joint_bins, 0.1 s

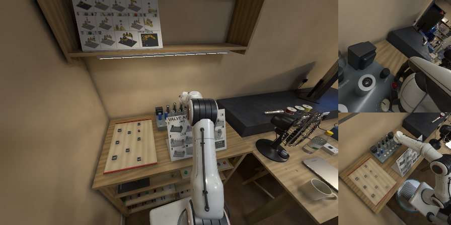R joints 16 41 78 -59 63 77, 716 -302 871, 3 2 -100, 8 -100 -1, 18, tips 18 37 155, 25 89 156, 9 64 89, -14 59 80, -31 59 72. Torso joints 465. Base. Camera 25 132 1545, 77 -21 -61, -27 -96 0

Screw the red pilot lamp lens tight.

128 128 128 128 128 128 34 128 128 128 128 128 128 128 128 128 128 128 128 128 128 128 128 128 128 128
